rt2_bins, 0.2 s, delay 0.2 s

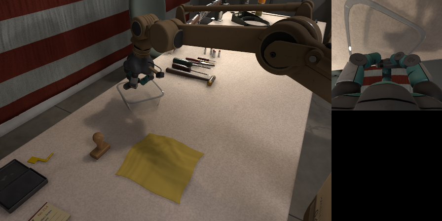R 836 -190 836, 22 -2 -98, 63 76 12, 26, tips 0 -25 118, 17 10 116, -23 13 118. Camera 347 454 1297, 39 -70 -60, -86 -51 3

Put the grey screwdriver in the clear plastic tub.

0 126 128 113 125 130 122 233 128 128 128 128 128 128 128 128 127
